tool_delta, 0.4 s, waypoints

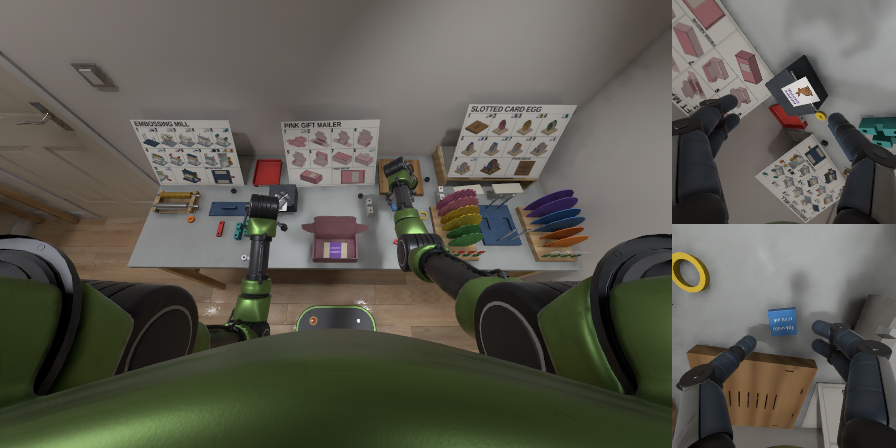R 282 866 535, -2 100 -1, -97 -2 -23, 61, tips 0 -40 145, 12 38 147, -12 39 147. L -224 746 429, 10 71 69, -64 58 -50, 100, tips 0 59 145, 12 -58 147, -12 -58 147. Base. Head 0 64. Camera 931, 0 90 43, 100 0 0

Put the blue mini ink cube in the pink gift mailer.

R499496550500499500501t500499500i500500500m500500500 L500500501500500500501t500500500i500500500m500500500 B500500500 E500500
